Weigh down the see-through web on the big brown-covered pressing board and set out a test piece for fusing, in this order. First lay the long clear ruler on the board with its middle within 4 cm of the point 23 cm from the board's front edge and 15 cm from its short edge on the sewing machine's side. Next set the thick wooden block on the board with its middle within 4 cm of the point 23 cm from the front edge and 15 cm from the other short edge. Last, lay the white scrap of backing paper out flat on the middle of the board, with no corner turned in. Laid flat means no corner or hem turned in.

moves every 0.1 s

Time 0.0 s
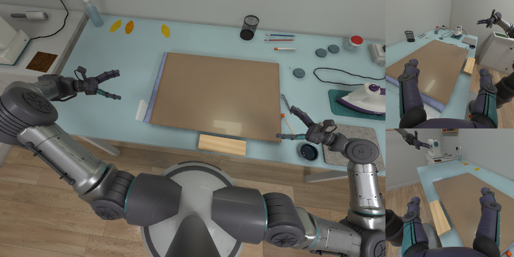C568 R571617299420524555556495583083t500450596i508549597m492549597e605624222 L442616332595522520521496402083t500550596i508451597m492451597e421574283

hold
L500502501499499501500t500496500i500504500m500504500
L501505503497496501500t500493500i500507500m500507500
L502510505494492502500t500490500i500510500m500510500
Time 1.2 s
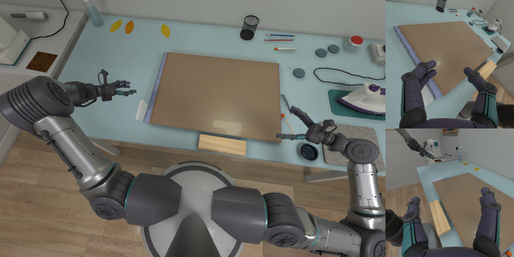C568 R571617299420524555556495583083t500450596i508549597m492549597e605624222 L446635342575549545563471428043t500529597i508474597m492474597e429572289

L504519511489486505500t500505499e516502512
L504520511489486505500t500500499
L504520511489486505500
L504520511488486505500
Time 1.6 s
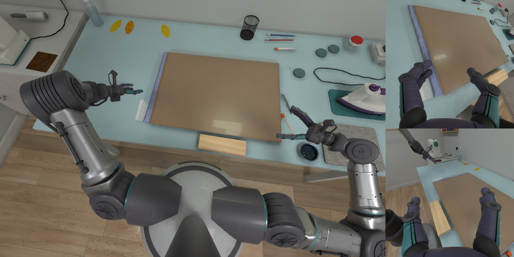C568 R571617299420524555556495583083t500450596i508549597m492549597e605624222 L447643346562560550577466446050t500531596i508470597m492470597e436574294

L504521511488486505500
L505522513489486505500
L505525515489486505500
L507530519490487504500
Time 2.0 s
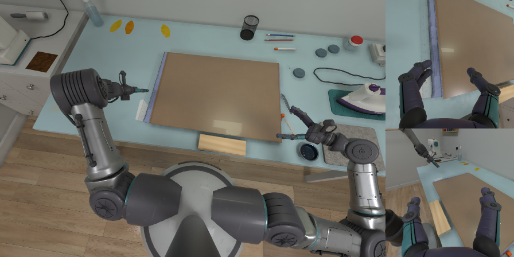C568 R571617299420524555556495583083t500450596i508549597m492549597e605624222 L449655353545574550589465472050t500531596i508470597m492470597e443578300

L508535523491489504500
L507533523494492503500
L506525518497496501500
L503514511
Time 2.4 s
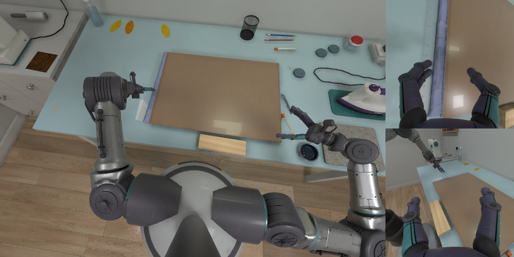C568 R571617299420524555556495583083t500450596i508549597m492549597e605624222 L451667361538579548593466484050t500531596i508470597m492470597e449591307

L501505504
hold
hold
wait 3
L499499500
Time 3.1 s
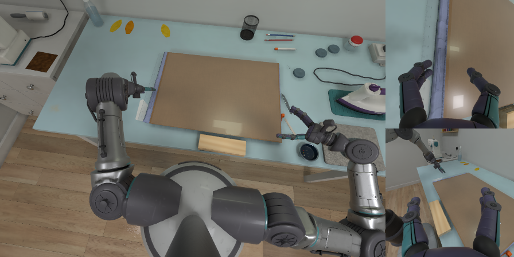C568 R571617299420524555556495583083t500450596i508549597m492549597e605624222 L452669362538579548593466484050t500531596i508470597m492470597e449593307

hold
hold
L500501501
L501509505
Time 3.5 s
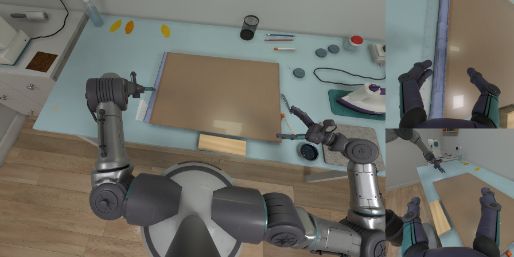C568 R571617299420524555556495583083t500450596i508549597m492549597e605624222 L451669363538579548593466484050t500531596i508470597m492470597e449593307

L503518509
L503524511
L502525510
L501522506
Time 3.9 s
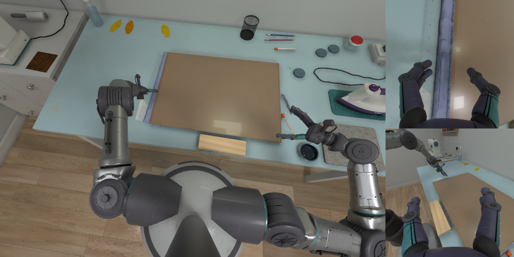C568 R571617299420524555556495583083t500450596i508549597m492549597e605624222 L453679367538579548592466484050t500531596i508470597m492470597e450604309

L500517503
L500510501
hold
hold
hold
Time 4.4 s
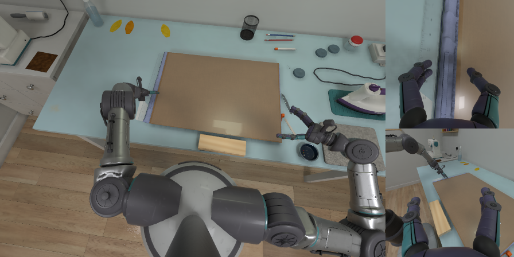C568 R571617299420524555556495583083t500450596i508549597m492549597e605624222 L453683368538579548593466484050t500531596i508470597m492470597e450610309

L499501500
L499503500
L499504499
L499503499
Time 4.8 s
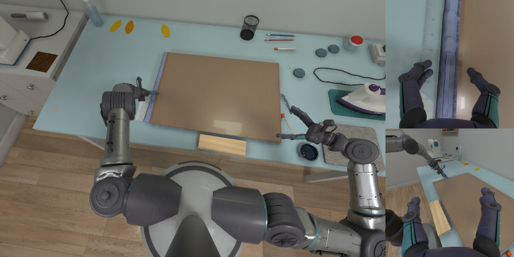C568 R571617299420524555556495583083t500450596i508549597m492549597e605624222 L452684368538579548593466484049t500531596i508470597m492472596e449610309

L501499500
L501499500
hold
hold
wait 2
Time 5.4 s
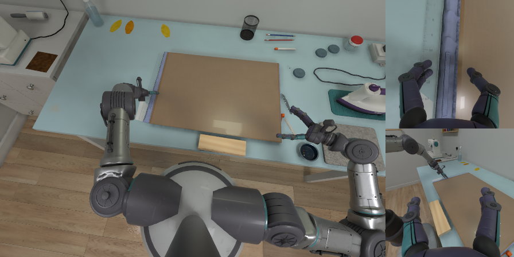C568 R571617299420524555556495583083t500450596i508549597m492549597e605624222 L452683368538579548593466484050t500531596i508470597m492470597e449610309

L498501490
L496502479
L496501473
L495501469m500496500
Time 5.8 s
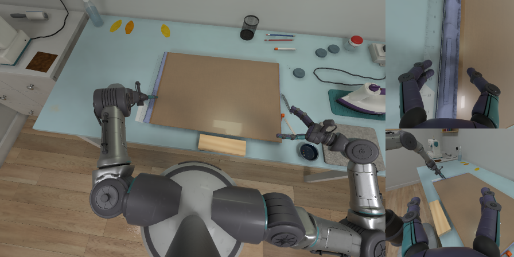C568 R571617299420524555556495583083t500450596i508549597m492549597e605624222 L451684361538579548593466484049t500531596i508470597m492472597e446604309

L495501468
L494501468m500495500e488486495
L494501468m500494500e490488495
L494501468m500494501e488489494
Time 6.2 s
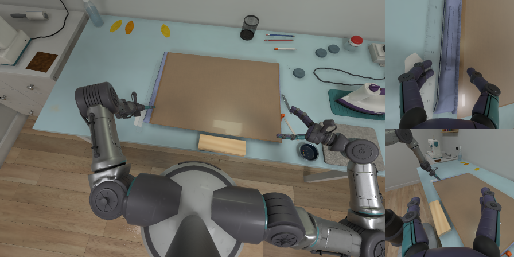C568 R571617299420524555556495583083t500450596i508549597m492549597e605624222 L449684347538579548593466484049t500531596i508470597m492472596e440598306

L494501468m500494501
L494501468
L494501468
L495501470m500493500
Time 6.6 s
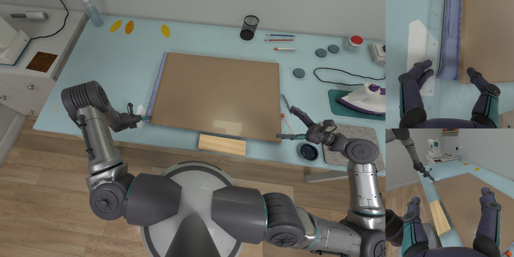C568 R571617299420524555556495583083t500450596i508549597m492549597e605624222 L446684333538579548593466484049t500531596i508470597m492472597e435594304

L496501476500500500500
L497501484
L498501492m500494500
hold
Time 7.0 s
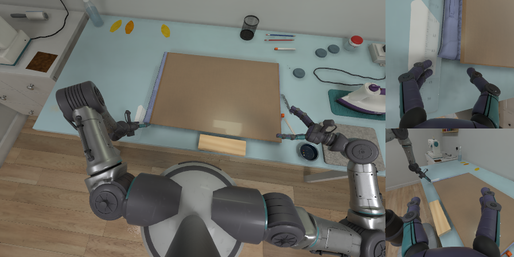C568 R571617299420524555556495583083t500450596i508549597m492549597e605624222 L445684326537579548593466483050t500531596i508470597m492470597e434594303

hold
hold
hold
L500492504m500494500
L501484510
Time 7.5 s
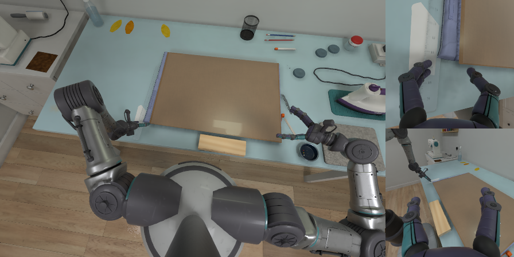C568 R571617299420524555556495583083t500450596i508549597m492549597e605624222 L445682326538579548593466484051t500531596i508470597m492467597e434592303

L504487524m500501500
L507494537m500504500
L508498545
L509499547m500503500e515512509
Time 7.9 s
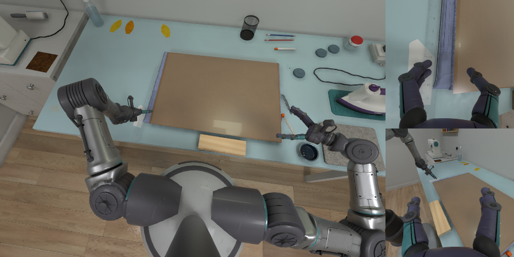C568 R571617299420524555556495583083t500450596i508549597m492549597e605624222 L448679343538579548593466484050t500531596i508470597m492469597e437591303

L508500541
L507501534
L505505524500500500500
L503509514
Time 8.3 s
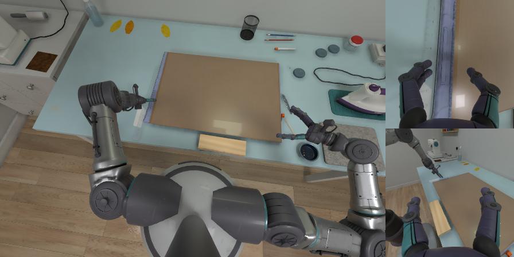C568 R571617299420524555556495583083t500450596i508549597m492549597e605624222 L451680355538580548593466483050t500531596i508470597m492470597e443598307

L501511507
L500512503
L499508496
L498503489
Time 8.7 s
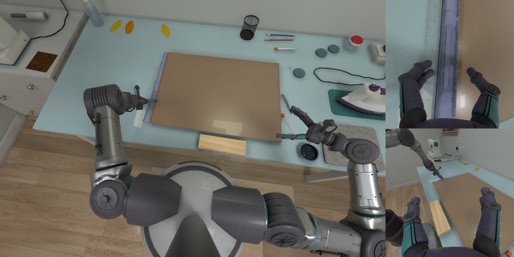C568 R571617299420524555556495583083t500450596i508549597m492549597e605624222 L451684356538579548593466483048t500531596i508470597m492473596e443602308

L498502485
L498502483m500495501
L497501482m500494501
L496501482m500493501
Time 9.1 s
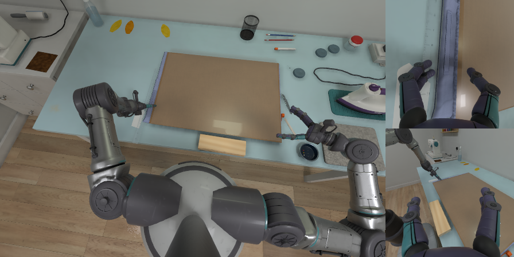C568 R571617299420524555556495583083t500450596i508549597m492549597e605624222 L450684351538579548593466483048t500531596i508470597m492474596e439599306

L496501482m500492500
L497502482m500492500
L497502482m500491500
L497502482e497496498
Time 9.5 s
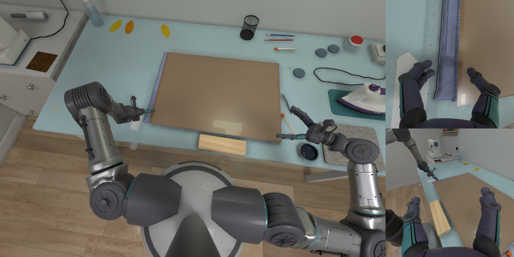C568 R571617299420524555556495583083t500450596i508549597m492549597e605624222 L449684343537579548593466483048t500531596i508470597m492473596e436597305

L497502482m500490500e499497499
L497502482m500490500
L497502483m500489500
L497501485
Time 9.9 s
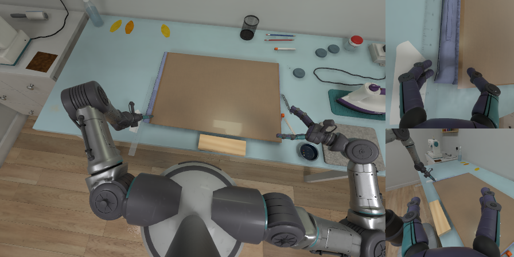C568 R571617299420524555556495583083t500450596i508549597m492549597e605624222 L448684336537579548593467483049t500531596i508470597m492472596e435595304

L498501490m500489501
hold
L499502498m500490500
hold
hold
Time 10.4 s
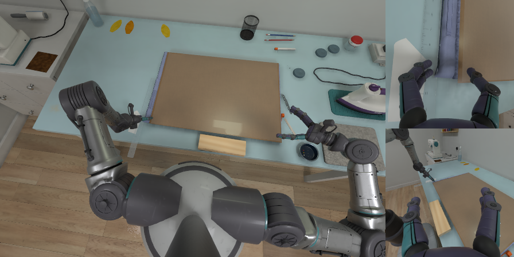C568 R571617299420524555556495583083t500450596i508549597m492549597e605624222 L447684334537579548593467483049t500531596i508470597m492471597e435594304

L498492497m500489500
L495482493498500498500
L489479487496502493500m500499500
L483484480494504488500m500507500
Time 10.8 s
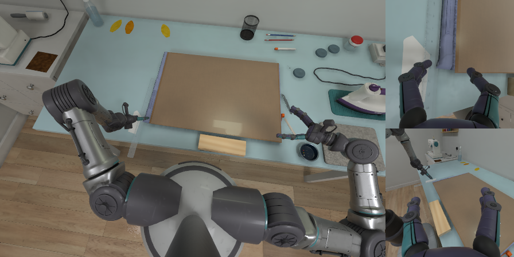C568 R571617299420524555556495583083t500450596i508549597m492549597e605624222 L444677330544579544590460483054t500531596i508470597m492462597e431589300

L480493476493505485500m500508500
L481499475492505485500
L482501475491506485500m500503500
L482502475491506485500e491516499
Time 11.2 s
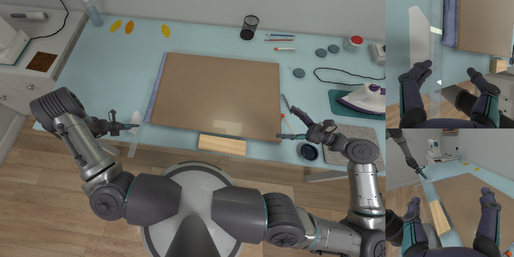C568 R571617299420524555556495583083t500450596i508549597m492549597e605624222 L436676319564571531577439483050t500531596i508470597m492469597e423591296

L481502475492505485500e489518497
L481501475492505484500e487521495
L481501475492505484500
L482502476492505485500
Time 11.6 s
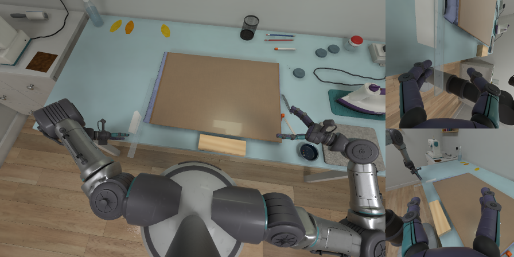C568 R571617299420524555556495583083t500450596i508549597m492549597e605624222 L428676308580557517559421486050t500531596i508470597m492469597e418601294

L482503476492505485500
L483504476492505485500i500502500m500501500
L488512478493505487500t500496500i500505500m500505500
L495521481494504489500t500493500i500508500m500508500
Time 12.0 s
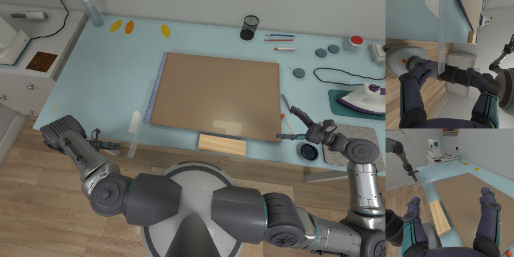C568 R571617299420524555556495583083t500450596i508549597m492549597e605624222 L422680298591541505541409492046t500529596i508472597m492472597e413614289

L505524487496502493500t500491500i500505500m500504500
L513521493t500496500i500505500m500505500
L519513497t500498500i500502500m500502500
L520507497t500493499i500507499m500508499
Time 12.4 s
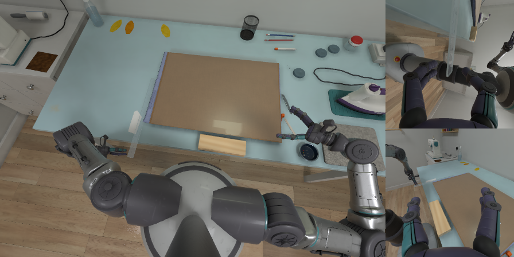C568 R571617299420524555556495583083t500450596i508549597m492549597e605624222 L427687295593537503537407494035t500523596i508477597m492476597e414623289

L519503497t500499500i500501500m500501500
L516502497t500496499i500504499m500504499
L510501498t500501500i500499500m500499500
Lt500501501m500501500
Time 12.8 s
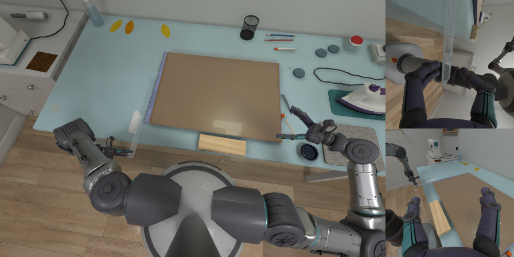C568 R571617299420524555556495583083t500450596i508549597m492549597e605624222 L434688294593537503537407494028t500520595i508481596m492480596e415621290

Lt500501501m500500501
hold
Lt500498500i500501500m500502500
L500501500t500495500i500504500m500505499
Lt500495500m500506499
L500501500t500495500i500504500m500505500
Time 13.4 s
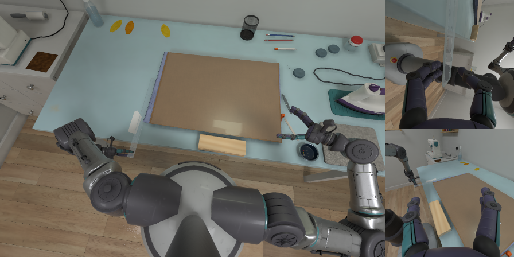C568 R571617299420524555556495583083t500450596i508549597m492549597e605624222 L434689294593537503537407494022t500517596i508483596m492484597e415621290

L500500500t500495500i500504500m500505500
L500496500503500500500t500495500i500504500m500505500
L500491500507500499500t500495500i500504500m500505500
L500485500510500499500t500495500i500504500m500505500e496487500
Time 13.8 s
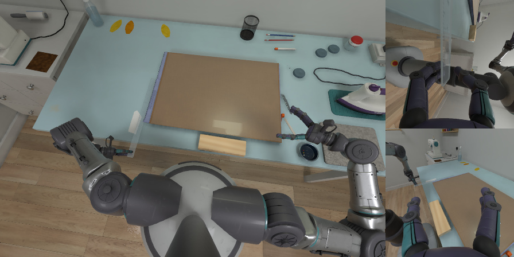C568 R571617299420524555556495583083t500450596i508549597m492549597e605624222 L434686294593536506536408488012t500511596i508487596m492489597e414620290

L501480500512500498500t500495500i500504500m500505500
L501476500513500498500t500495500i500504500m500505500
L500476499513500498500t500495500i500505500m500505500
L500480499510500498500t500495500i500505500m500505500
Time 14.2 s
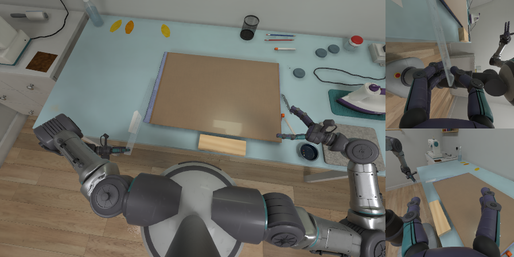C568 R571617299420524555556495583083t500450596i508549597m492549597e605624222 L434676294594532512534411471002t500506597i508490597m492495597e412611289

L500486500506501499500t500495497i500504498m500504498
L500493500503500499500t500485490i500512494m500511494
Lt500477481i500520488m500517488
Lt500476480i500521488m500518488
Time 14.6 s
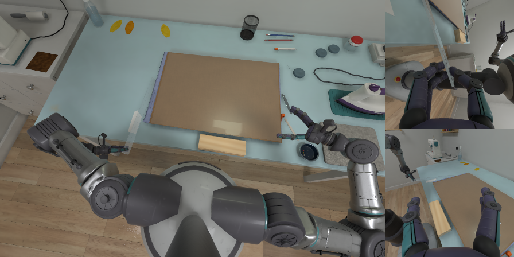C568 R571617299420524555556495583083t500450596i508549597m492549597e605624222 L434674294594530514533411467000t500504595i508491596m492497595e411608288

Li500522488
L502499501
L509496507t500477482
L518492514501499500500
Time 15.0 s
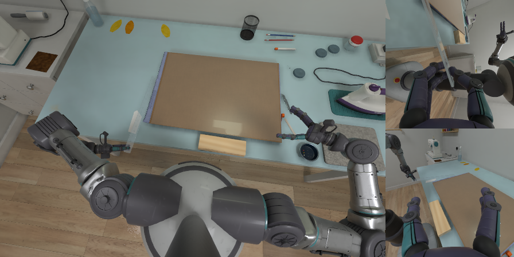C568 R571617299420524555556495583083t500450596i508549597m492549597e605624222 L437672296594530514533411467000t500503595i508491596m492497595e411607288

L528489522501497500500
L536488528501496500500
L540490531501497500500
L541493531501498500500
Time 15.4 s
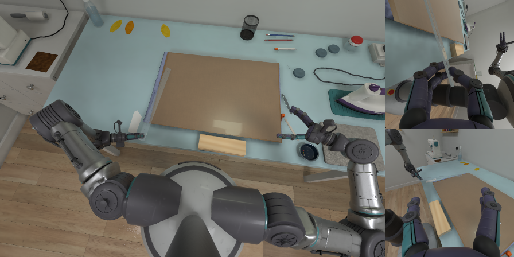C568 R571617299420524555556495583083t500450596i508549597m492549597e605624222 L453668309594530518535412468000t500503595i508491596m492497595e417601293

L542496530501498500500e520495516
L543499529e523501518
L544503529
L544504530
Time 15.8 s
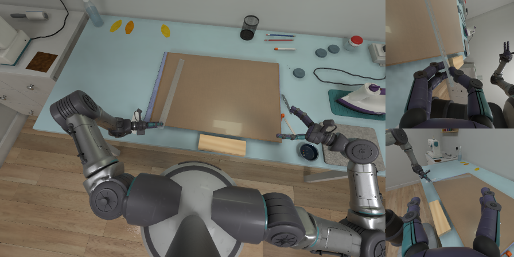C568 R571617299420524555556495583083t500450596i508549597m492549597e605624222 L472669321593530520535412468000t500503595i508491596m492497595e426601300

L541504528
L535505524
L525509517499500500500
L515514510497500500500i500522486m500517489
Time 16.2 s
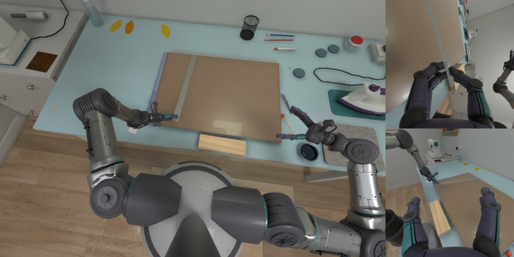C568 R571617299420524555556495583083t500450596i508549597m492549597e605624222 L484671330593530519535412469000t500503595i508491596m492497595e436606306

L507517505495499501500
L502517501495498503500
L501512500495497508500
L501506499495496513500i500520488m500518489
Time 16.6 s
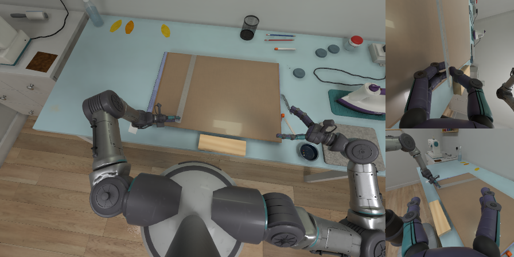C568 R571617299420524555556495583083t500450596i508549597m492549597e605624222 L486678331590539520543413477000t500503595i508493596m492496596e439609307

L501503499496495516500e511481503
L501503499496495517500t500478483m500520488
L501503500497495518500
L502502500499497519500
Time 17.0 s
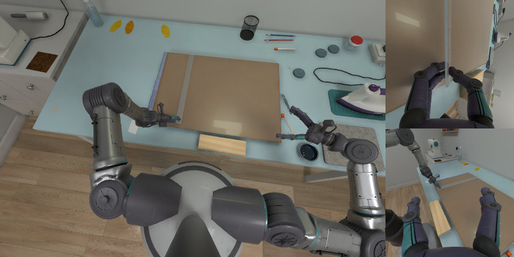C568 R571617299420524555556495583083t500450596i508549597m492549597e605624222 L487681331575562523566426485000t500502594i508493596m492495596e444601308

L502500499501498519500m500521486
L502500499503499518500
L503500499503500518500
L503501499503500519500
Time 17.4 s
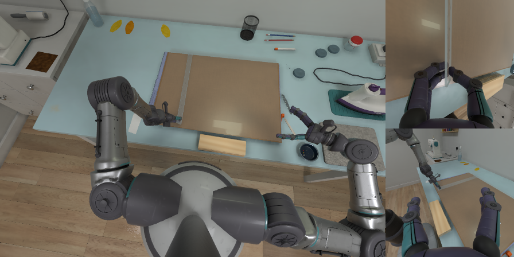C568 R571617299420524555556495583083t500450596i508549597m492549597e605624222 L487681331555579526583447484000t500502594i508493596m492495597e451594308

L503501500503499519500
L503500500503499518500
L502500500503499516500t500479484m500522485
L502500500503499515500
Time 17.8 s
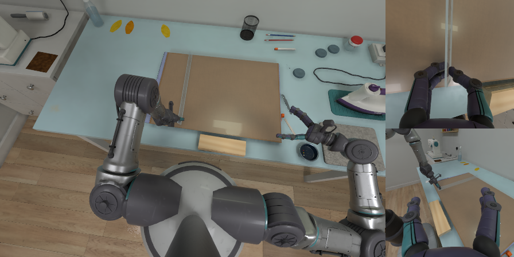C568 R571617299420524555556495583083t500450596i508549597m492549597e605624222 L488682331533589531594471483000t500502594i508493596m492495597e469589305

L502500500502500511500
L501500499501500506500
hold
L500500500501500501500
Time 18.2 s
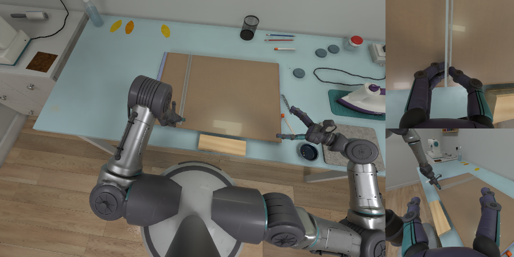C568 R571617299420524555556495583083t500450596i508549597m492549597e605624222 L488682331525591532596479483000t500502594i508493596m492495597e477588303

hold
L500500500500500500500t500480485m500523484
hold
hold
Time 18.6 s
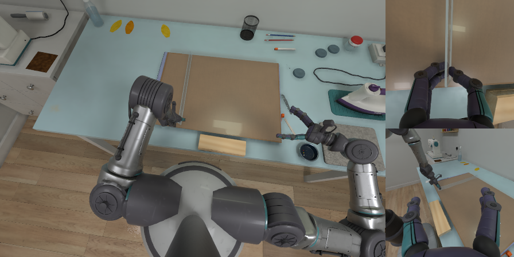C568 R571617299420524555556495583083t500450596i508549597m492549597e605624222 L488682331525591533596480483000t500502594i508493595m492495597e478588303

hold
hold
R497505500499499498500t500503500i500497500m500497500 L500499499t500489494i500511495m500513493
R494512500498497495500t500506502i500496501m500496501 Lt500501500i500501500m500501500
R491519500496495493500t500521504i500484504m500484504 L500498500i500499500m500499500
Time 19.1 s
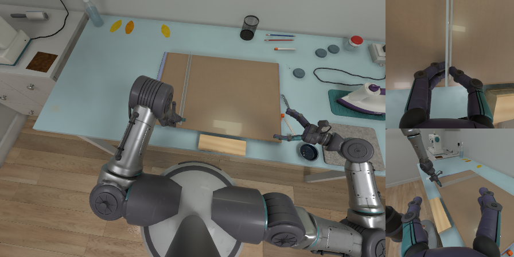C568 R570620299420527553554494584082t500453597i508547597m492547597e605623222 L488682331525591533596480483000t500503595i508492596m492495597e478588303

R488524500495494491500t500501500i500499500m500499500 L500496500t500499500i500500499m500501500
R486528500495493489500t500508501i500493501m500493501 L500492500t500499499i500500499m500501499
R485530500495492488500t500491497i500506498m500506498 L500487500m500500499
R485531500494492487500t500502500i500499500m500499500 L497478498t500503499i500496500m500497499
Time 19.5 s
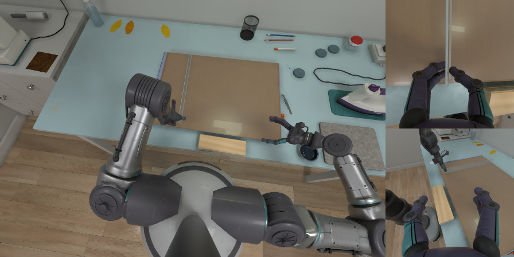C568 R564632299420543542544493590068t500461599i508540599m492540599e607618226 L488679331525591533596480482001t500505595i508491596m492493597e477585302

R485531501494492487500t500493497i500505498m500505498 L492470496500500499500t500510500i500491500m500490499
R485531501494492488500 L477473492502499497500t500516501i500487501m500487500
R484532500494493488500t500495498 L461482490504499496500t500505501i500497501m500497500
R484532500494493487500 L452492489505498495500t500503501i500498501m500498500e467494502
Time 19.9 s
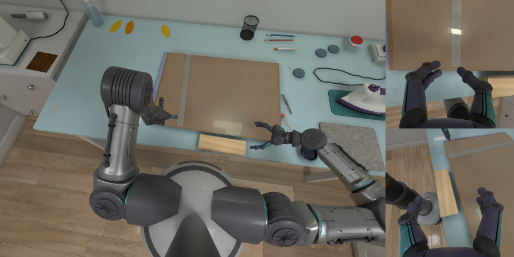C568 R557648299427563527530495595079t500454596i508545597m492545597e609609235 L476668328529589537596476483021t500516595i508482597m492485597e469575299

R484531501494492488500 L449499488505498495500t500503501i500497500m500497500e460501505
R483532501494492488500 L448502487505498495500t500508500i500492500m500493500
R482534501495493489500 L449503488505499495500t500511500i500489500m500490500
R480534502496495491500 L452503488505499495500t500512500i500488500m500489500
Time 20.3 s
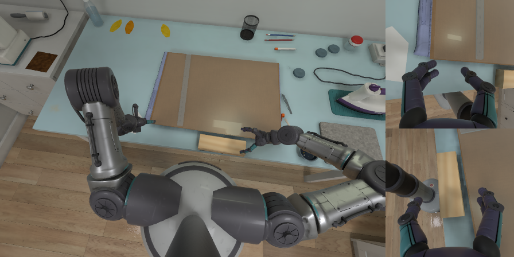C568 R550662299436576513519499598080t500454596i508545597m492545597e606600253 L454668322535583544594470483036t500524596i508474597m492478597e451577300

R480532503497497494500 L458502490504499495500t500509500m500490500
R484524502 L470501493503499497500i500496500m500494500
R489516501500499499500 L482501496502499498500
R494508501 L492500498i500501500
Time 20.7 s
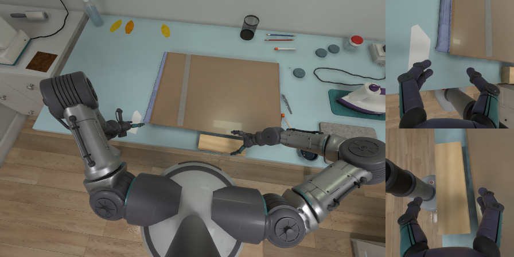C568 R543672300439579510516500599080t500454596i508545597m492545597e600600267 L443669320538579548593466483050t500530596i508469597m492470597e438579299

hold
hold
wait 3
L501500500
hold
